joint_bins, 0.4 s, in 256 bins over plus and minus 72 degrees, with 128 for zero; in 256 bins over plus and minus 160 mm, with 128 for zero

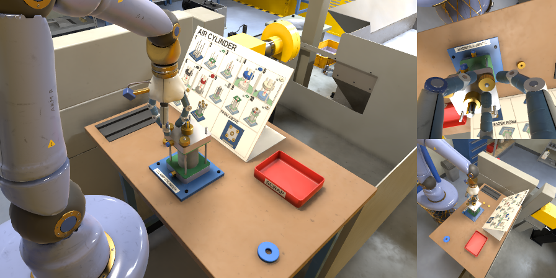R joints -7 5 9 118 -1 58 -24, 403 99 164, 0 0 -100, 76 65 0, 35, tips 0 -25 146, 22 13 146, -22 12 146. Torso joints 514. Base. Camera 1 -407 646, 57 52 -64, 69 -72 3

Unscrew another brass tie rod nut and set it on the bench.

128 128 128 128 128 128 129 53 128 131 128 125 126 128 131 126 128 128 128 128 128
